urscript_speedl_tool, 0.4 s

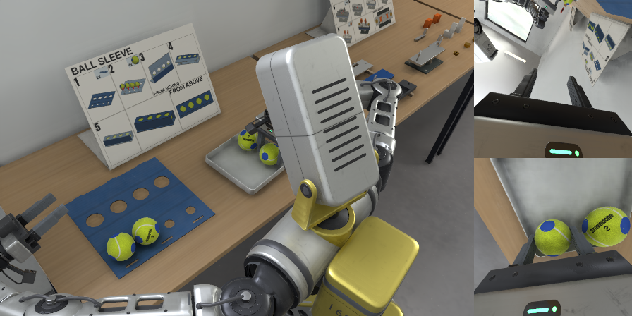R 150 861 893, 0 100 -1, -73 0 68, 64. L -345 729 570, 66 -23 72, -64 34 69, 60. Base. Camera 899, 4 70 71, 100 -6 0

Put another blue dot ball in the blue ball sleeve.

speedl(in_tool([0.000, 0.000, -0.071, 0.00, 0.00, 0.00]), a=5) # right
rq_move(126) # right
speedl(in_tool([0.000, 0.000, 0.000, 0.00, 0.00, 0.00]), a=5) # left
rq_move(116) # left
set_base([0.000, 0.000, 0.000])
